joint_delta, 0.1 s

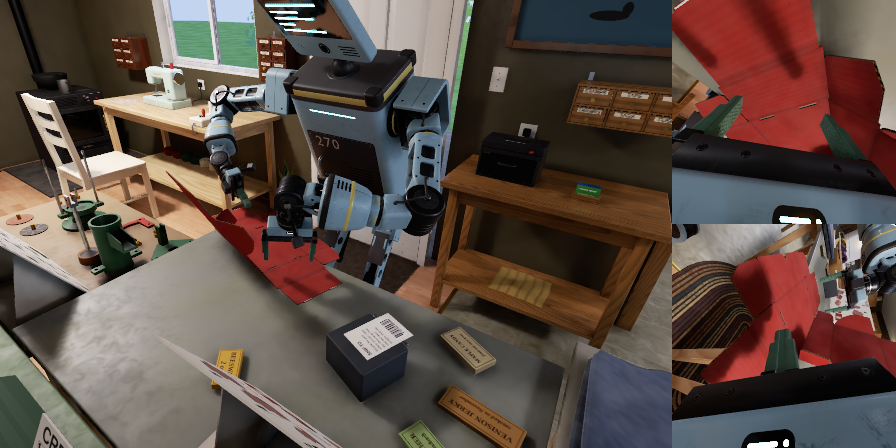R joints 33 85 -52 125 156 -24 -15, 329 -229 852, 26 87 -41, 23 36 90, 0. L joints 84 29 -66 95 77 -94 100, 484 100 853, -13 -21 -97, 65 -76 7, 110. Torso joints 425. Base. Camera 1112 695 1424, -72 -51 -48, -58 81 2

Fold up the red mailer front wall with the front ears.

R460505516502562504367500 L507490488498497500481500 B500500500
